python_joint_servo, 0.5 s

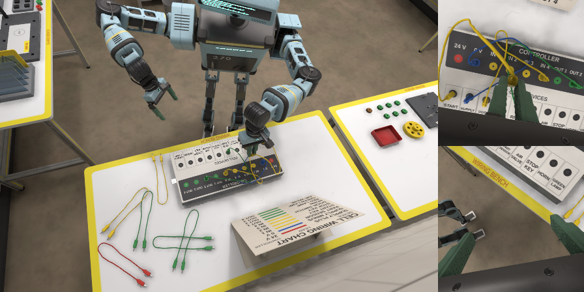R joints -10 117 42 114 126 -59 -37, 473 -271 213, 15 45 -88, 95 -31 0, 110. L joints 128 13 -89 62 -97 93 -109, 661 100 207, 23 9 -97, 37 -93 0, 12. Torso joints 382. Base. Camera 1090 -67 1056, -47 3 -88, -6 100 7
right.servo_j([-0.174, 2.038, 0.739, 1.989, 2.195, -1.027, -0.650])
right.gripper.move(0.110)
left.servo_j([2.242, 0.219, -1.556, 1.086, -1.687, 1.615, -1.905])
left.gripper.move(0.012)
torso.move(0.382)
base.move(0.000, 0.000, 0.000)

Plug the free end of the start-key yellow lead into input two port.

left.servo_j([2.225, 0.321, -1.651, 1.392, -1.904, 1.507, -1.679])
left.gripper.move(0.000)
